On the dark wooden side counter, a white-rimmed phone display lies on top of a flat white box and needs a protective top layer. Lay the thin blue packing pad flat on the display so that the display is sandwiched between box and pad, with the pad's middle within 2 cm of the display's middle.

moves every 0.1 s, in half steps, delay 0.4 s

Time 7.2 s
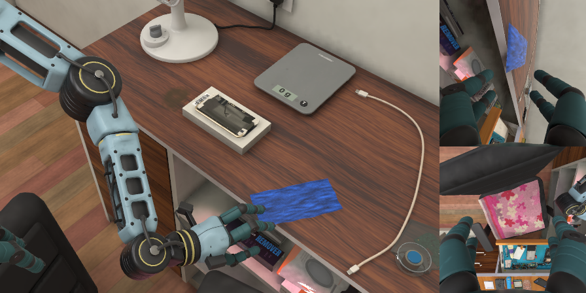C549 R434619301500600500567499574112t519434631i519566631m481566631r481434631e361586295 L517690362584534541531406515055t519537631i519466631m481466631r481534631e442640404

L502510502t500499501i500501501m500501501r500499501
L500508502t500490498i500514497m500514497r500486497
L498506502t500497499i500504499m500504499r500497499
Lt500489498i500515496m500515496r500485496
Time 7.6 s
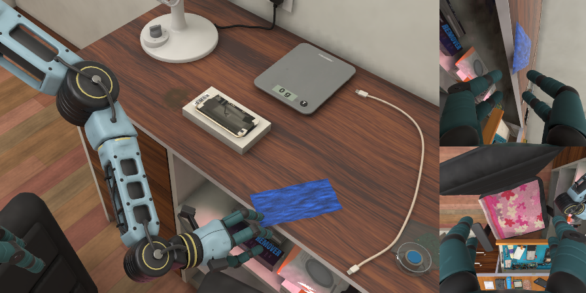C549 R434619301500600500567499574112t519434631i519566631m481566631r481434631e361586295 L518694363584534541531406515035t519528630i519477630m481477630r481523630e441641403

Lt500502501i500493502m500493502r500506502
Li500493502m500493502r500506502
hold
Lt500502501
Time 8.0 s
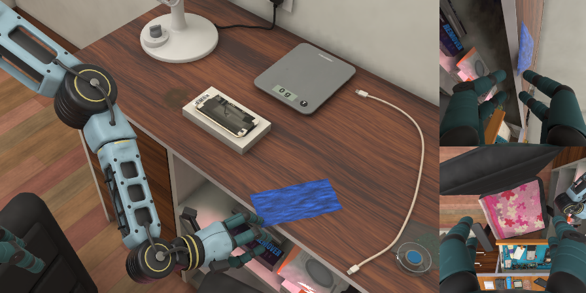C549 R434619301500600500567499574112t519434631i519566631m481566631r481434631e361586295 L518695363584534541531406515023t519522630i519483629m481483629r481518629e440642402

Lt500500501i500499500m500499500r500501500
L500496502
L502496504
L504494506t500495498i500507498m500507498r500493498
